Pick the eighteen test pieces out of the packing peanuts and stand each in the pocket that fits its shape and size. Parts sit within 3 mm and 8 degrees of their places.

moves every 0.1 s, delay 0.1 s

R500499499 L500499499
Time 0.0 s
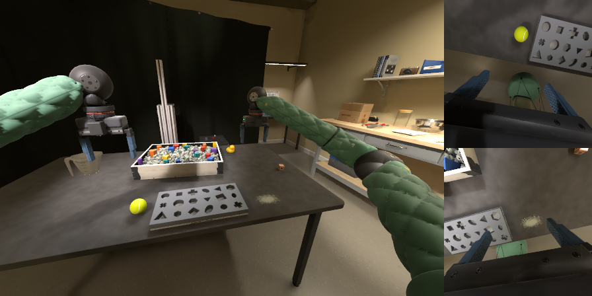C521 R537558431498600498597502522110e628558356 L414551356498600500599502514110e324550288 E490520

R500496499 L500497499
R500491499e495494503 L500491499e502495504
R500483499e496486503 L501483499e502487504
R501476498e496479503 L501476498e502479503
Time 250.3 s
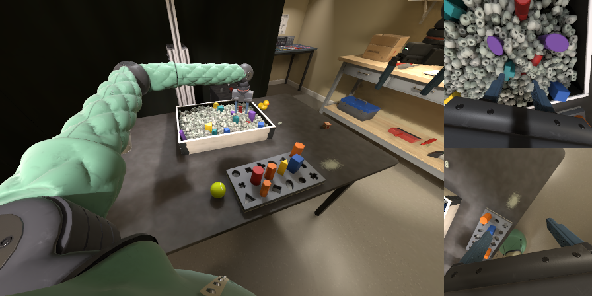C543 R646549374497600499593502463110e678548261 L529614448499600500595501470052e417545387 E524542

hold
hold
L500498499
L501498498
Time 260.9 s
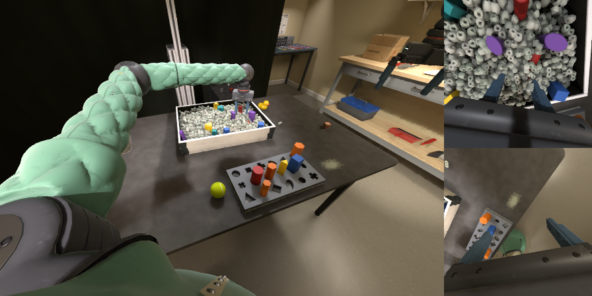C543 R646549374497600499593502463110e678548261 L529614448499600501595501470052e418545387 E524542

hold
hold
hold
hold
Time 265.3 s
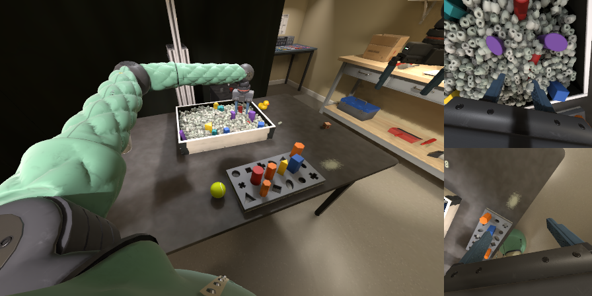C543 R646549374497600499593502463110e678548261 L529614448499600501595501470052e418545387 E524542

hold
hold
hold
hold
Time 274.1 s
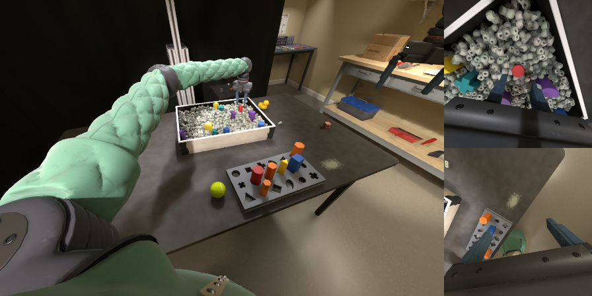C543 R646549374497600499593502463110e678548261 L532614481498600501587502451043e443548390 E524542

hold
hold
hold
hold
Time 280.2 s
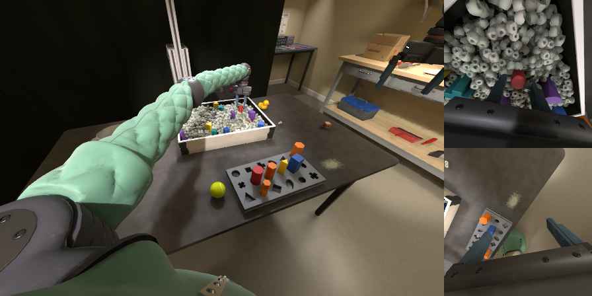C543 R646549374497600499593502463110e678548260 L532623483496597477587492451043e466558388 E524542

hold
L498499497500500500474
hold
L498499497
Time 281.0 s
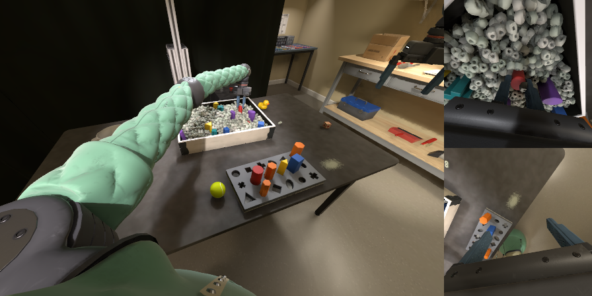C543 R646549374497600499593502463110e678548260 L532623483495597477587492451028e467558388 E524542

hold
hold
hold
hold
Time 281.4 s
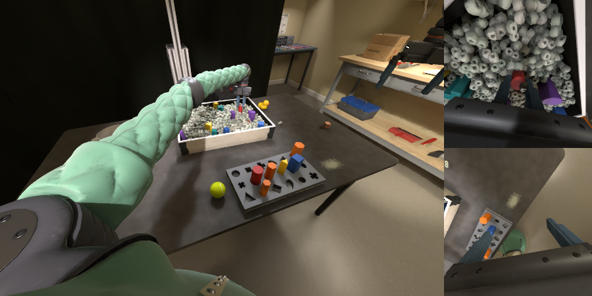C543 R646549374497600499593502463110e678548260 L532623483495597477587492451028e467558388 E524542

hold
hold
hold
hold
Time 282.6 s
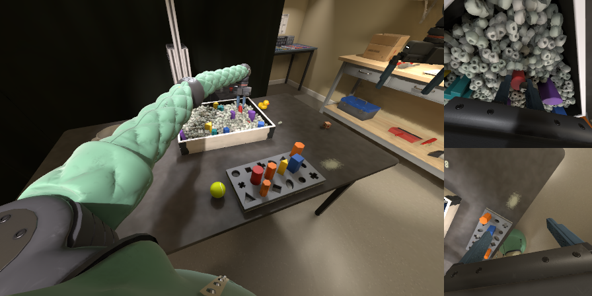C543 R646549374497600499593502463110e678548260 L532623483495597477587492451028e467558388 E524542

hold
hold
hold
hold
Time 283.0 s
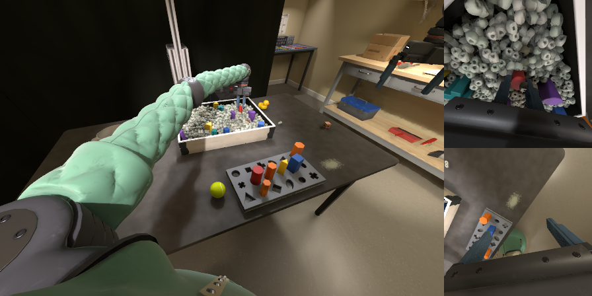C543 R646549374497600499593502463110e678548260 L532623483495597477587492451028e467558388 E524542

hold
hold
hold
L498490497
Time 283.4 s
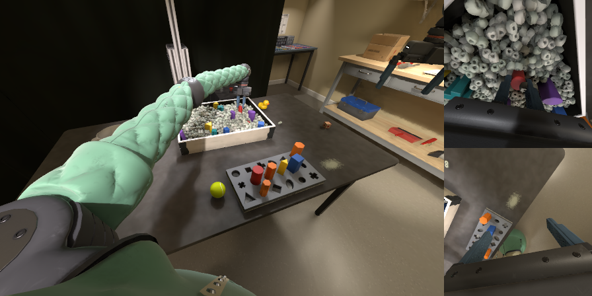C543 R646549374497600499593502463110e678548260 L532623483495597477587492451028e467558388 E524542

L497480497
L497470497
Re497503507 L497463496e524488496
L498458497
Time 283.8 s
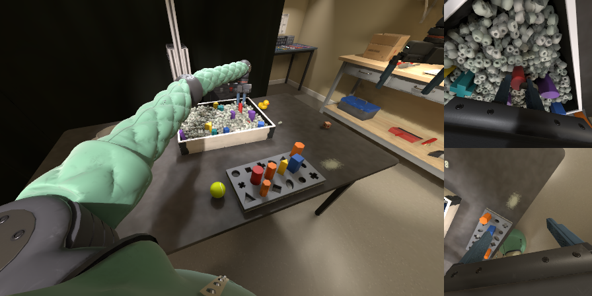C543 R646549374497600499593502463110e678548260 L532617483495597477587493452028e465555389 E524542

L497456497
L499452492
L502448486500501500500e512478496
L509457474500502499500
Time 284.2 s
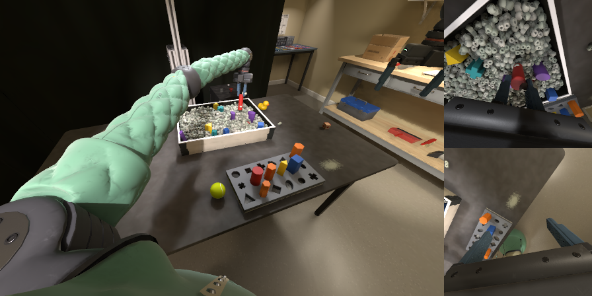C543 R646550374497600499593502463110e678550260 L532600482495597477587493451028e463547389 E524542

L514471461500503499500
L518484451501505498500
L519492446501507498500
L520496445501509497500e483504501
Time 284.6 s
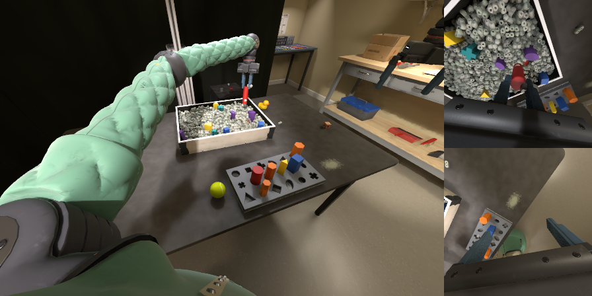C543 R646549374497600499593502463110e678549261 L537586468495598479585493447028e450538389 E524542

L520497447500511497500e491502500
L521497448501513496500e494502500
L522498447502515496500
L521499446502515497500
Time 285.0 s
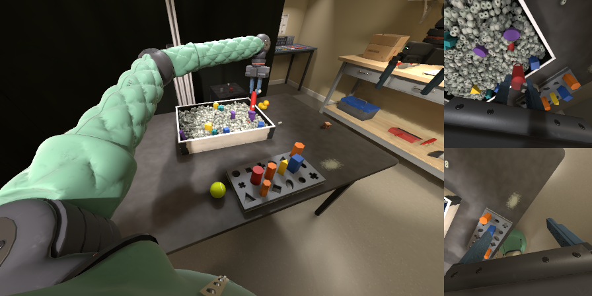C543 R646549374497600499593502463110e678549261 L546585447496598482575491435028e440536389 E524542

L521500446502516497500
L522499448502515497500e509503501
L524498446502515497500e512502501
L523496447502515497500e514501501
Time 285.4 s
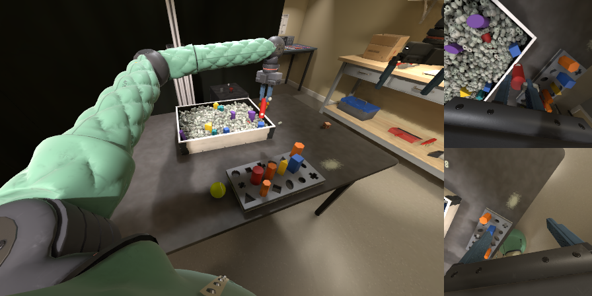C543 R646549374497600499593502463110e678549261 L555585425497599487558491419028e437536389 E524542

L522497446502516497500e515503501
L521497448502515498500e518503501
L521499449502515498500e521503501
L521499449502515498500e522503501
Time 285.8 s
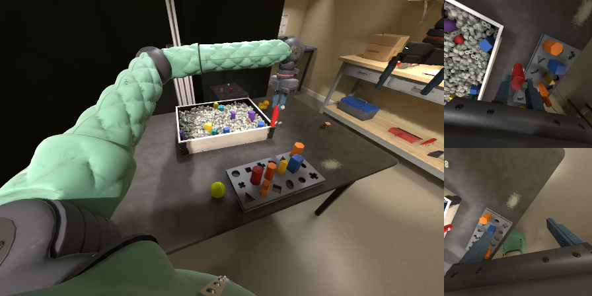C543 R646549374497600499593502463110e678549261 L564585403498600491539493408028e440535389 E524542

L519499448502515498500e522501500
L518498447502515498500
L518497447503515498500
L519496448503514499500
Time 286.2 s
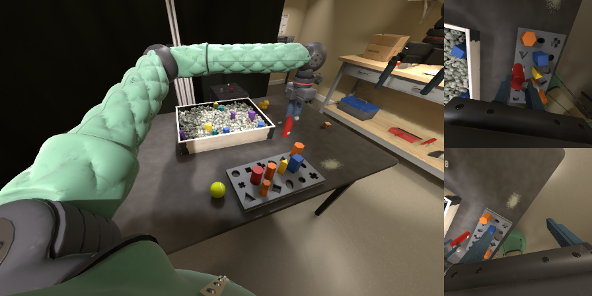C543 R646549375497600499593502463110e678549261 L573585381499600495518496402028e447533389 E524542

L520496447502514499500
L521499447502513499500e534499497
L519504449502511499500e535499496
L515518457501508500500
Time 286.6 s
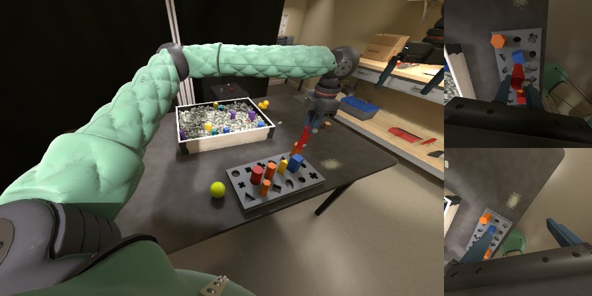C543 R646549375497600499593502463110e678549262 L581584360500600500498500400028e459532388 E524542

L512535466500506500500
L507546478500504499500
L503546490e510529502
L499540497e507524501
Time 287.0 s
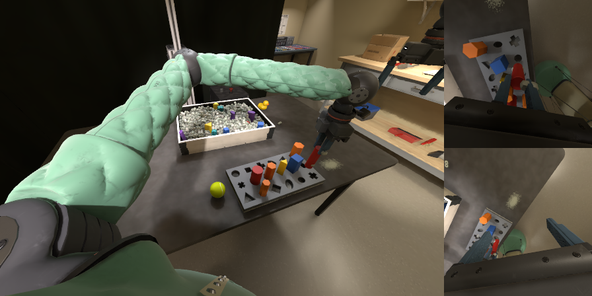C543 R646549375497600499593503463110e677549262 L587598346500600501488501401028e469538388 E524542

L498533500
L498526500
L498518500
L498510500
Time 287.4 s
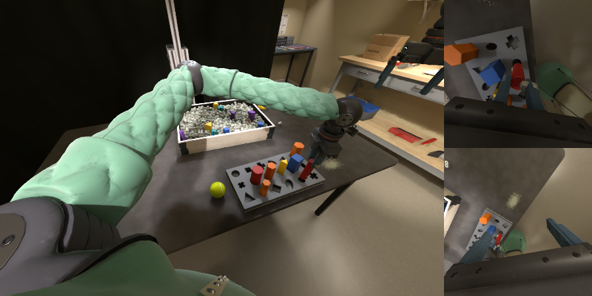C543 R646549375497600499593502463110e677549262 L587613345501600501488501401028e469545388 E524542

hold
hold
hold
hold
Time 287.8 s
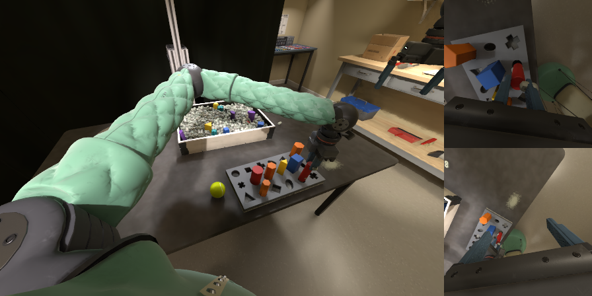C543 R646549375497600499593502463110e677549262 L587616346501600501488501401028e469547388 E524542

hold
hold
hold
hold
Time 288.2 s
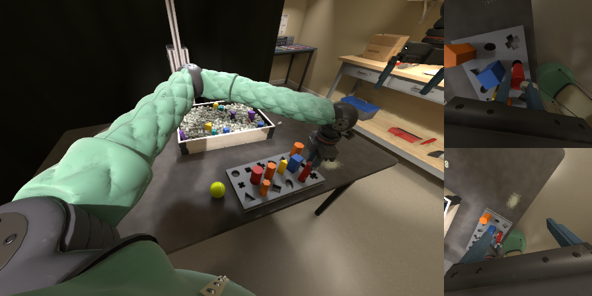C543 R646549375497600499593502463110e677549262 L587615346501600501488501401028e469547388 E524542

hold
hold
hold
hold
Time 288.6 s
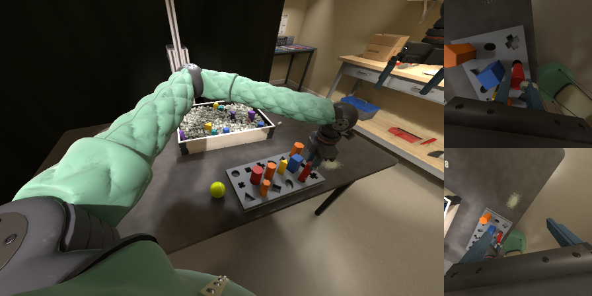C543 R646549375497600499593502463110e677549262 L587615346501600501488501401028e469547388 E524542

hold
hold
hold
hold
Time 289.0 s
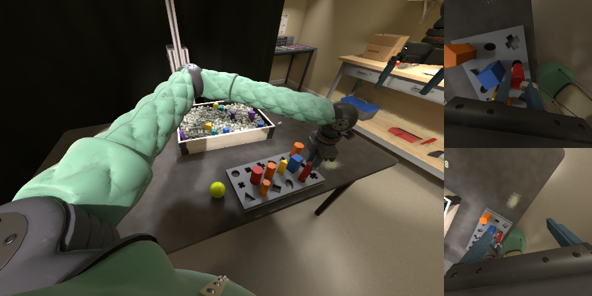C543 R646549375497600499593502463110e677549262 L587615346501600501488501401028e469547388 E524542

hold
hold
hold
L499500500501500499500
L499500500501500498500
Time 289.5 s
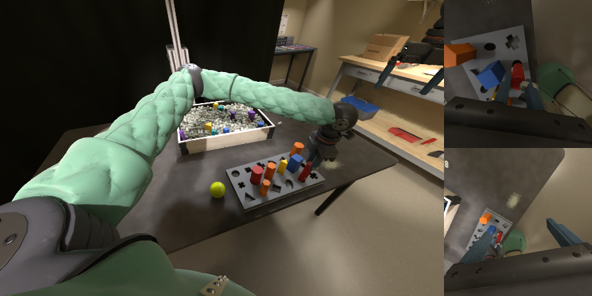C543 R646549375497600499593502463110e677549262 L587615346501600501488501401028e469547388 E524542

L499500501501500497500
L499500501500500497500
L499500501500500498500
L499499500
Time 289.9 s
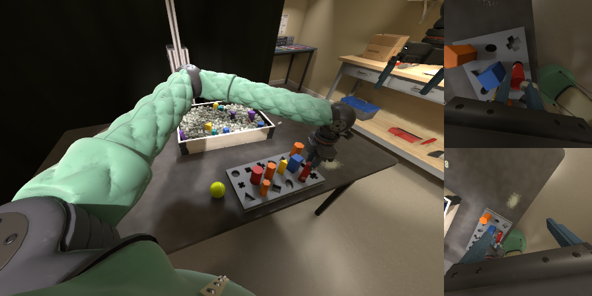C543 R646549375497600499593502463110e677549262 L587616346504600502488502401028e468548389 E524542

hold
hold
hold
hold
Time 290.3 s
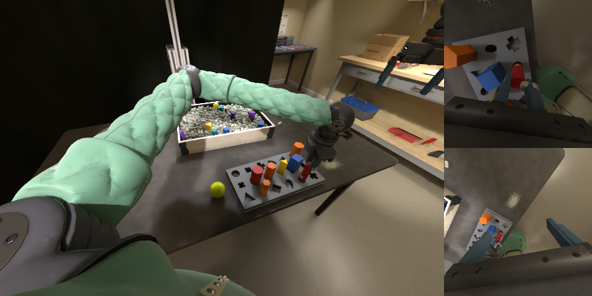C543 R646549375497600499593502463110e677549262 L587616346504600502488503401028e467548389 E524542

hold
hold
hold
hold
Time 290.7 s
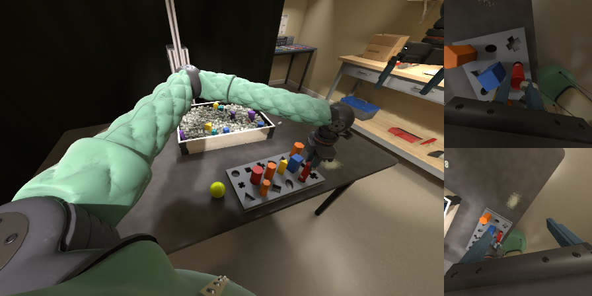C543 R646549375497600499593502463110e677549262 L587616346504600502488503401028e467548389 E524542

hold
hold
hold
hold
hold
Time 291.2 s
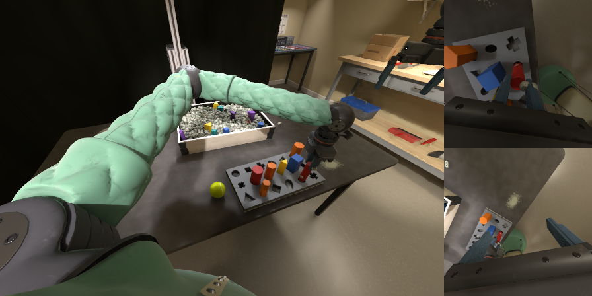C543 R646549375497600499593502463110e677549262 L587616346504600502488503401028e467548389 E524542

hold
hold
hold
hold
hold
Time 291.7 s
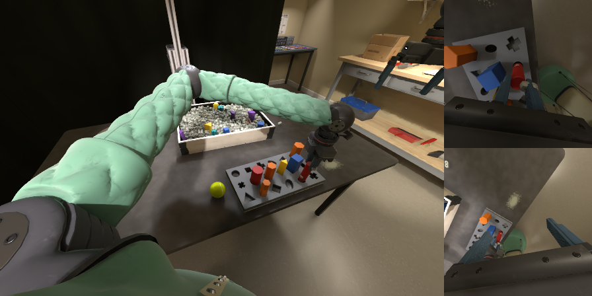C543 R646549375497600499593502463110e677549262 L587616346504600502488503401028e467548389 E524542

hold
hold
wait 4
L500499500
L500501500
